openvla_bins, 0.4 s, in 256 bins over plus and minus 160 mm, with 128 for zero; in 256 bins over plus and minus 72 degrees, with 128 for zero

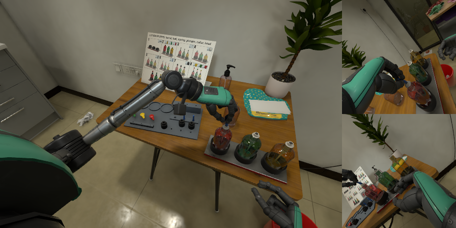R 262 222 447, -50 -48 72, 86 -40 33, 15, tips 15 32 124, 23 61 125, 6 62 125, -10 40 66, -22 39 60. L 176 16 495, 42 64 64, -90 24 35, 0, tips 15 -41 124, 24 -54 125, 6 -55 125, -10 -40 64, -22 -39 58. Base. Head 27 39. Camera 1304, -5 -71 -71

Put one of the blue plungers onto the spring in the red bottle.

128 128 128 128 128 128 40 128 128 128 128 128 128 128 128 128 128 128 128 128 128 128 127 129 130 129 124 132 0 128 128 128 128 128 128 128 128 128 128 128 128 128 128 128 128 128 128 128 128
